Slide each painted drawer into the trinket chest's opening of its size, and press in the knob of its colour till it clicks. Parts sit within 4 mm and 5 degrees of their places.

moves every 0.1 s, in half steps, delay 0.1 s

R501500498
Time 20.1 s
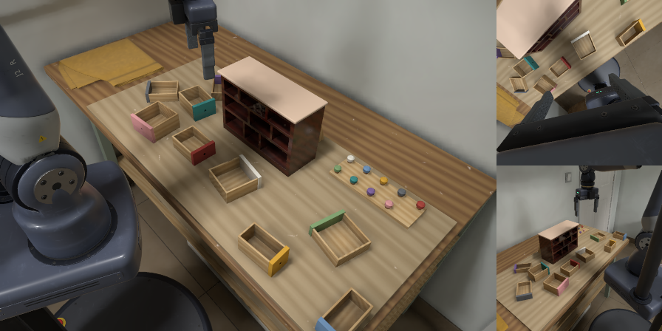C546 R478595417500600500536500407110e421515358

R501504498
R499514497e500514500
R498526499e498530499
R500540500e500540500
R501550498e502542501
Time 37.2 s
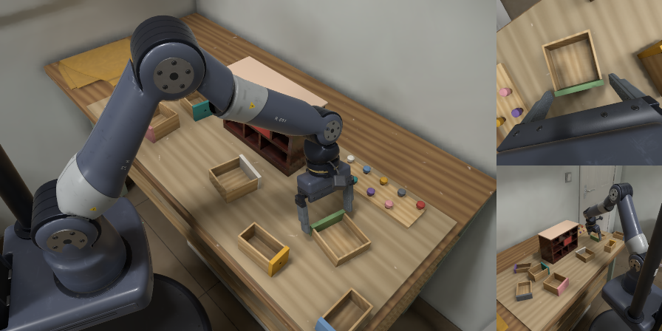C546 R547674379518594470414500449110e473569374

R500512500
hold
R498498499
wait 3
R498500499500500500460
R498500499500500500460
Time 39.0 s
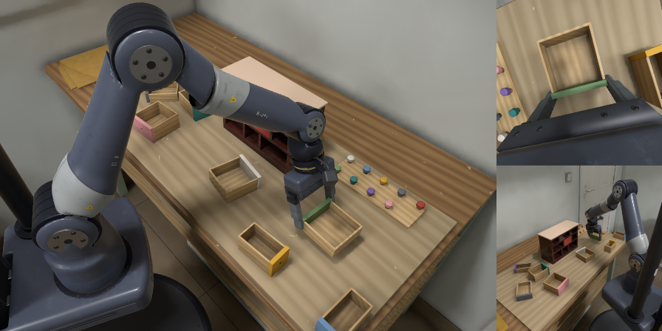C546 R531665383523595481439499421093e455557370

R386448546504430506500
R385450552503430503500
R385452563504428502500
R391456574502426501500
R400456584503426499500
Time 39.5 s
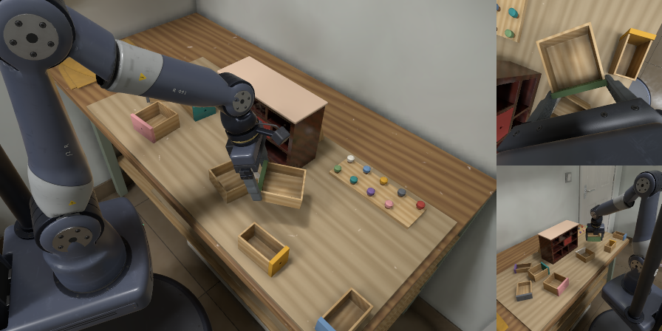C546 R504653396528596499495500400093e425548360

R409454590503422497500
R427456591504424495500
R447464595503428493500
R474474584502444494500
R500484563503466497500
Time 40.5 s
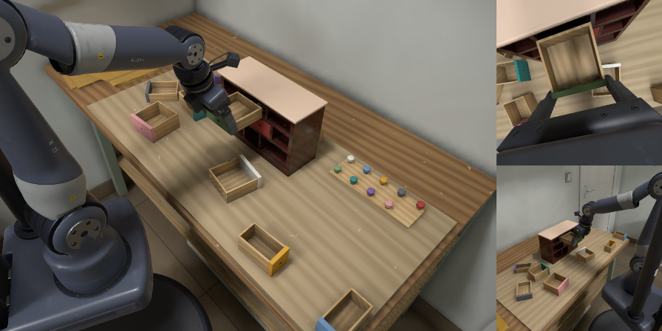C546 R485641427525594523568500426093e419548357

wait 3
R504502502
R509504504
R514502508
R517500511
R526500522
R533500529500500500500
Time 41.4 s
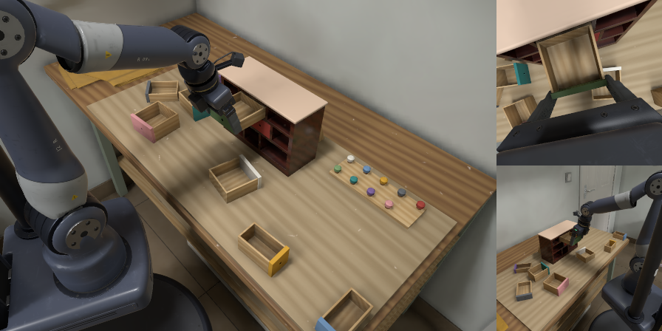C546 R488642430525594523568500426093e423548361

R535500530
R533500529
R532498528
R529498525
R524498521
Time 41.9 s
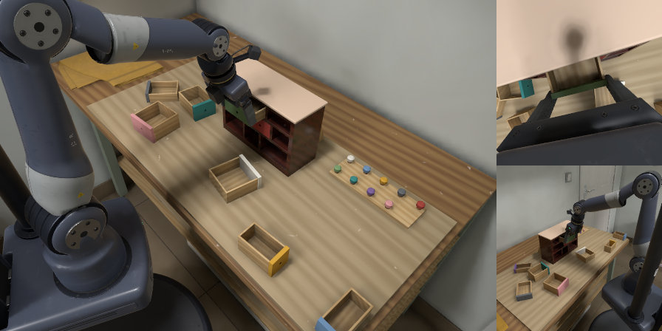C546 R497642438525594523568500426093e431550369

R517500516
R510498508
R504498502
hold
hold
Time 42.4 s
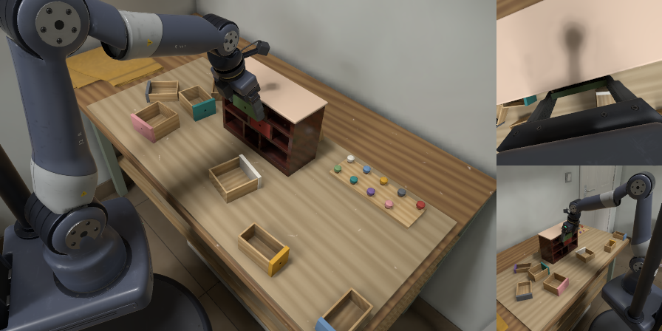C546 R500642441525594523568500426093e433551372

R499500497500500500514
R499500497500500500511
hold
hold
R495498496503500499500
R488500488504500495500
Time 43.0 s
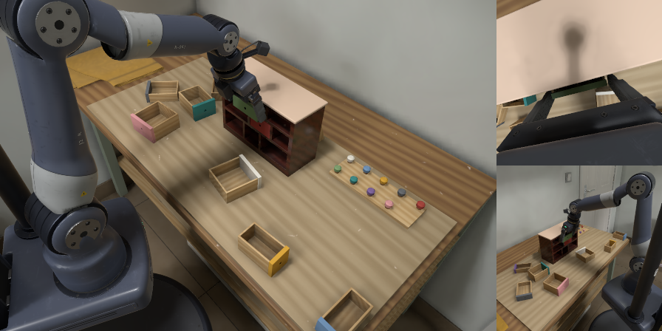C546 R500642441525594524568500426104e433551371

R482500482508500492500
R481498479508500490500
R485498483506500492500
hold
hold
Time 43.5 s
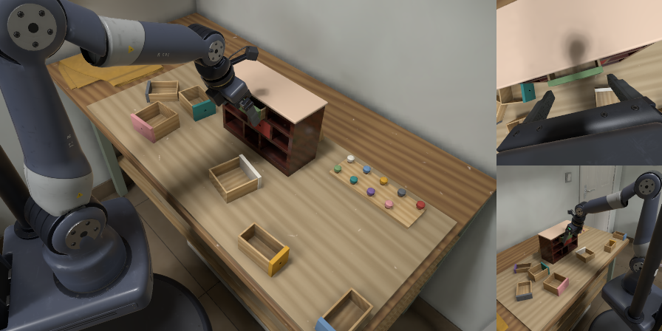C546 R496642437531591528568500426104e427549366

hold
hold
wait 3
R501498498502500501472
hold
R499500497500500500500
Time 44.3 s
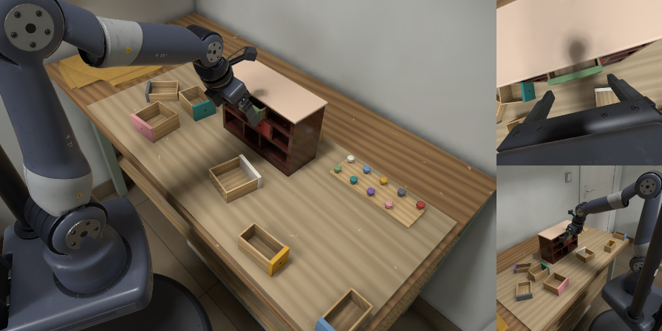C546 R496642437531591529568500426100e427549366

hold
hold
hold
R504498502
R508498508
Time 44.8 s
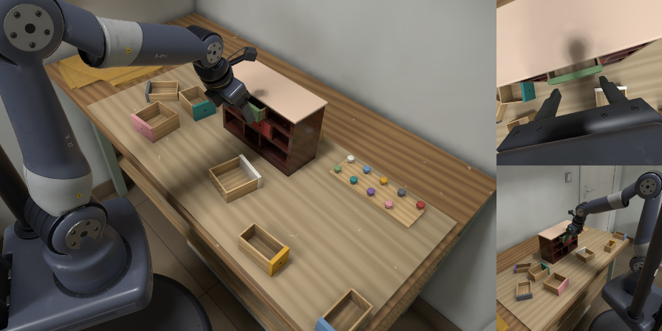C546 R496642437531591529568500426076e428549366

R512500512
R515500515
R518498514
R517498511
R513498510
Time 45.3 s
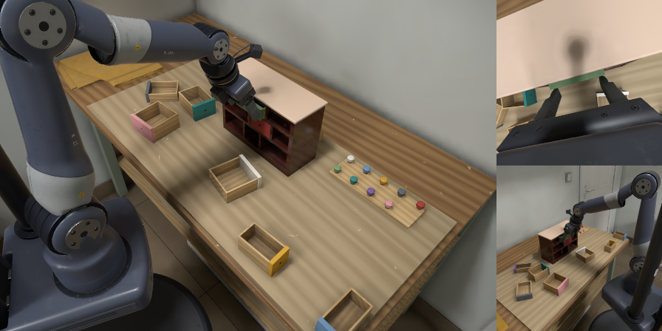C546 R500642441531591529568500426076e431550369

R510500506
R505500504
hold
hold
hold
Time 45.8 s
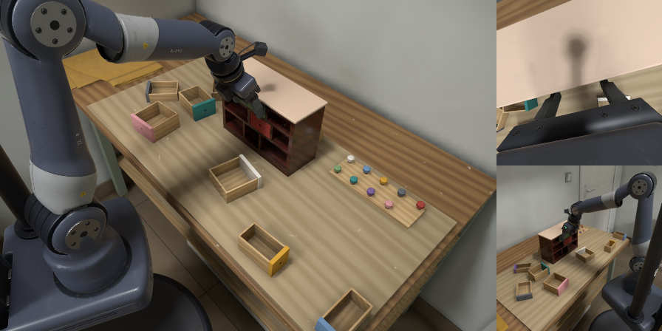C546 R502642443531591529568500426076e432550371

R501498498
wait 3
R476502490499492502514
R449504483498480504500
R412506483496462505500
R384510488491444505500
R370514500489432506500
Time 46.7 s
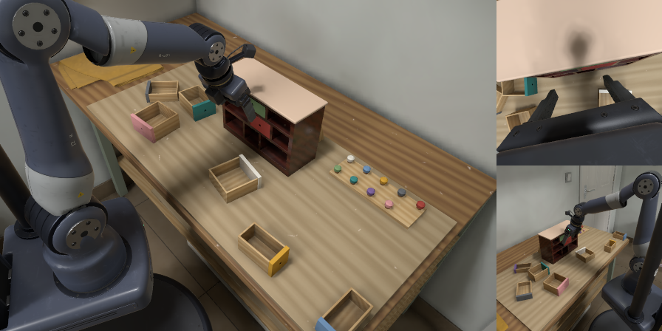C546 R488643440523592532581500442090e425549364

R373518514489424506500
R387522533487418505500
R402522548483414504500
R430524569482414501500
R462526586486416498500
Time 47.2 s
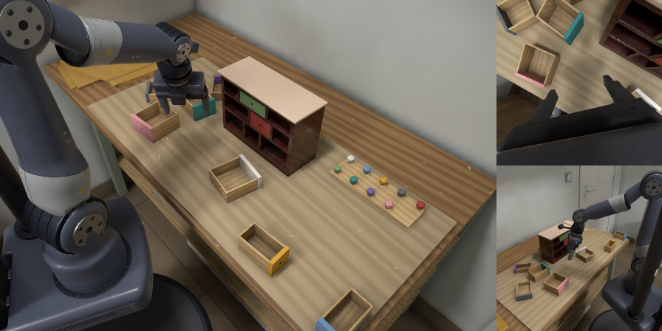C546 R458649448497597526599500513090e426550371

R502530598488430497500
R534532605493446497500
R553536596496470498500
R555538577
R543534548
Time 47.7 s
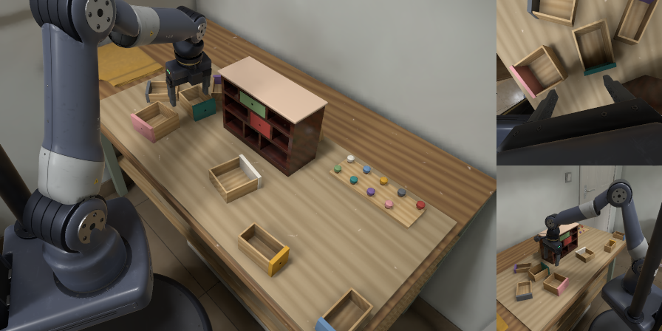C546 R463658474489599513581501558090e439562400

R527528524
R514516508
hold
hold
hold
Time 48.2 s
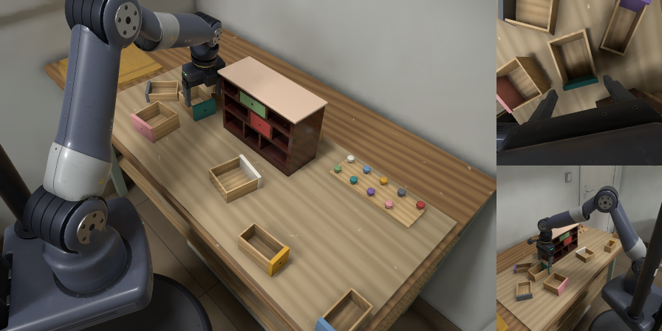C546 R468663479489598514582501558090e441565404

R499498497
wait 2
R501508498
R500518500
R500526500
R500528500
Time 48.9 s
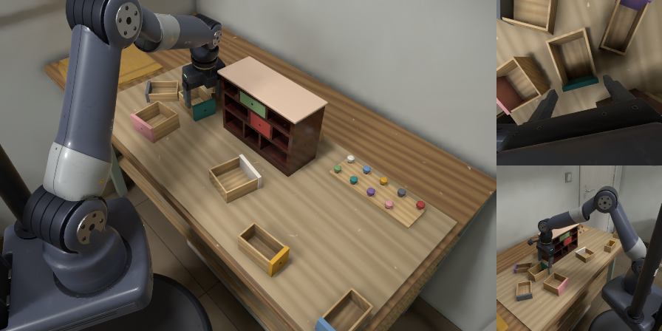C546 R468666480490598514582500558090e442567405

R501526498
R498522499
R498512499
hold
hold
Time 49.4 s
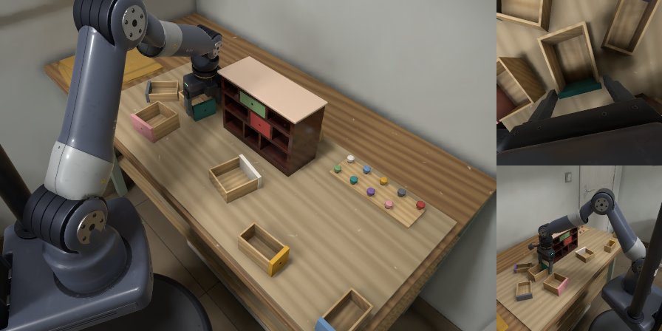C546 R468671480490598514582500558090e443568407

R501498498500500500460
R501498498500500500460
R499498497501500498460
R499498497503500499460
R499498497502500501490
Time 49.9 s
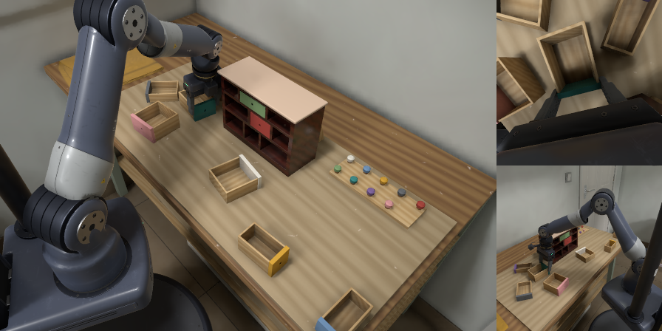C546 R468671480490598514582500558073e443568407

R501498498500500500490
R499494497500500500490
R496474494
R492448488
R477422471
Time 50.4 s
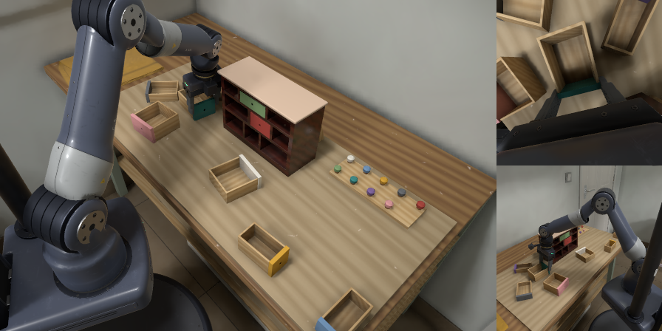C546 R467668479490598515582500557073e441566404

R460408451500506500500
R449412429500526500500
R449432414499550502500
R459460407499568502500
R472486406499578502500
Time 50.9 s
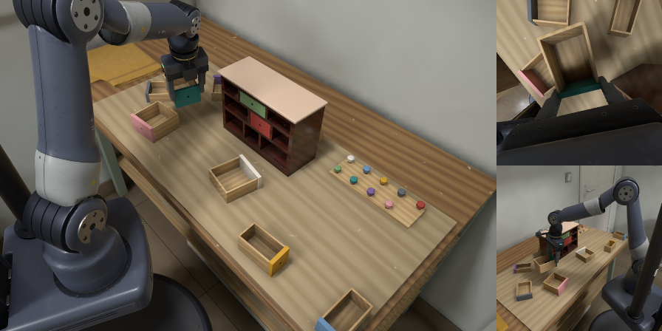C546 R456647462494598517594500534073e428552379

R491512412499584502500
R508530419500586500500
R531548431500586500500
R548560442500584500500
R561562463499574502500
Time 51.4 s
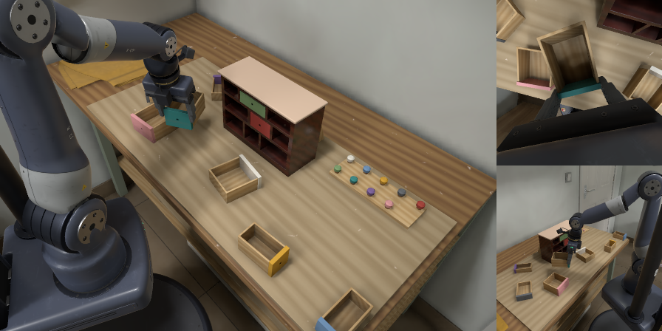C546 R460657440509598516587500450073e425549369

R565554484500560500500
R554536505498536499500
R539516516501516498500
R519504512501504498500
R506500502
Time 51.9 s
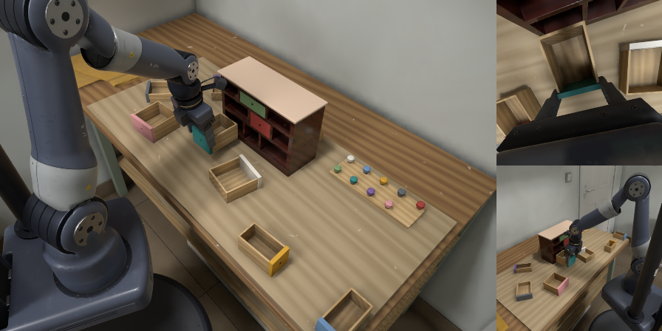C546 R472665440513598512568500426073e432552378

hold
hold
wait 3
R502500505499500502500
R506500511498502504500
R513500516
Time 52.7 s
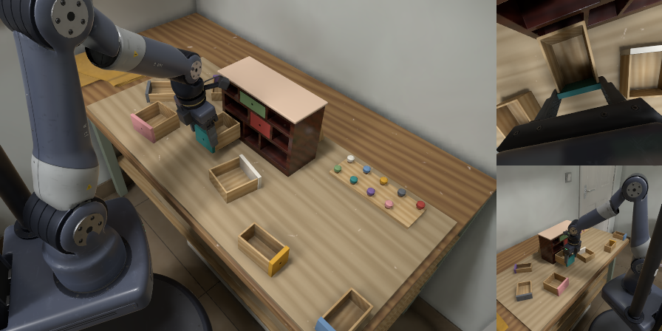C546 R473665441512599511568500426073e433552380

R519500517
R528498522
R532498528
R533498531
R532498528
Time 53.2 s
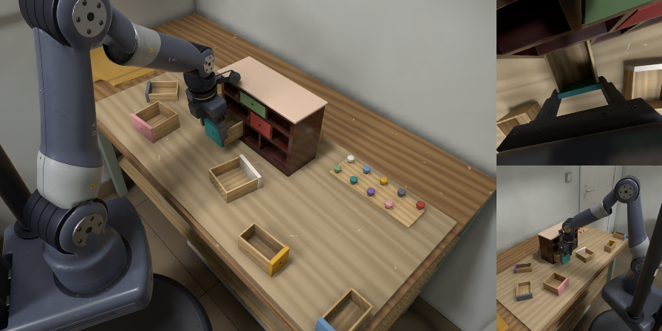C546 R481666449512599511567500426073e437555386

R528498522
R521498517
R511498509
R504498502
hold
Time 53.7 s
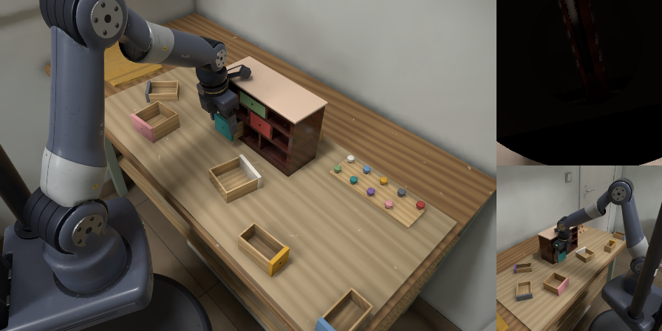C546 R485665453512599511567500426073e440557389

hold
R499498497500500500514
R499498497500500500511
hold
hold
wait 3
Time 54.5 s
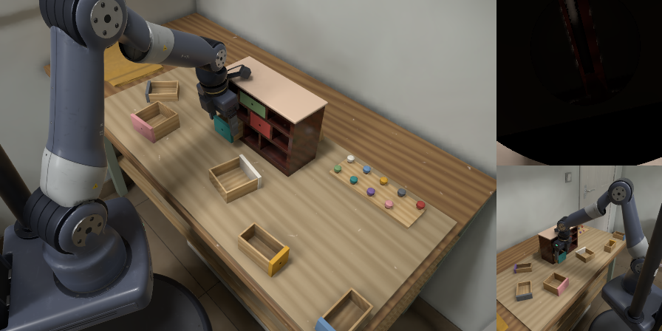C546 R485665453512599511567500426084e440557389

hold
R498502495505500493500
R490510487514500482500
R484512482522498474500
R482512480525498471500
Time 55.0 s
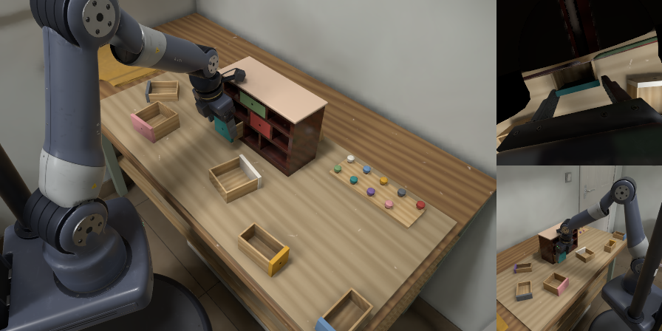C546 R483667451523595520568499426084e436555385

R486508486520500478500
R492504492510500491500
hold
hold
hold
